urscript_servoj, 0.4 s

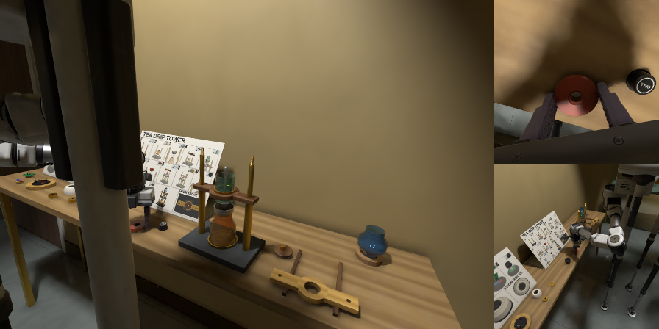R joints -105 79 118 140 119 82 115, 469 142 19, 0 0 -100, 43 -90 0, 54. Torso joints 656. Base. Camera -72 -369 432, 92 26 -28, 29 -96 6
servoj([-1.8391, 1.3711, 2.0548, 2.4476, 2.0727, 1.4313, 2.0062])
rq_move(129)
set_torso([0.656])
set_base([0.000, 0.000, 0.0000])

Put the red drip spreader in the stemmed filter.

servoj([-1.8392, 1.3790, 2.0409, 2.4561, 2.0580, 1.4366, 2.0036])
rq_move(159)
